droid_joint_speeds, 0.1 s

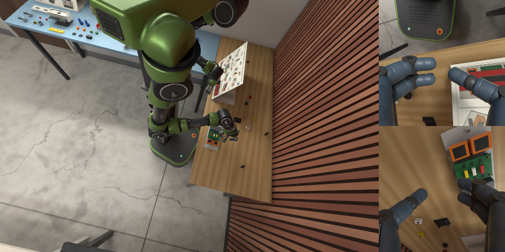R joints -39 -16 117 -26 -65 -135, 381 -28 134, 7 8 -99, -100 2 -7, 41, tips 0 -29 145, 12 29 147, -12 29 146. L joints -2 -54 132 -31 -80 -84, 117 254 96, -3 -16 -99, 3 99 -16, 14, tips 0 16 129, 12 -15 131, -12 -15 130. Torso joints 768. Base. Camera 254 -494 1069, -11 39 -91, 86 50 11

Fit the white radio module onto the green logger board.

[0.52, 0.33, 0.04, 0.02, -0.13, 0.23, 0.77, 0.000, 0.079, -0.026, 0.000, -0.063, -0.024, 0.000, -0.063, -0.024, 0.01, 0.00, 0.00, 0.00, 0.00, -0.01, 0.89, 0.000, 0.000, 0.000, 0.000, 0.000, 0.000, 0.000, 0.000, 0.000, 0.000, 0.000, 0.000, 0.00]
